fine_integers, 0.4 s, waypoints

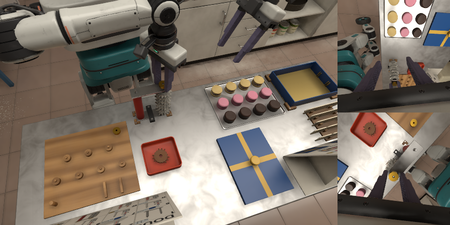R 355 98 1055, 0 0 -100, -92 -39 0, 35. L 355 331 1114, 4 -42 -91, 100 9 0, 72. Base. Camera 741 -61 1573, -46 22 -86, 40 92 2
35464,9751,105454,-26209,17296,-61,3531,35503,33113,111386,18838,20594,-4149,7225,0,0,0

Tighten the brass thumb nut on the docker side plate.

35477,9756,105468,-31239,3408,-76,3531,35512,33108,111385,18838,20594,-4150,7225,-5,-2,-1
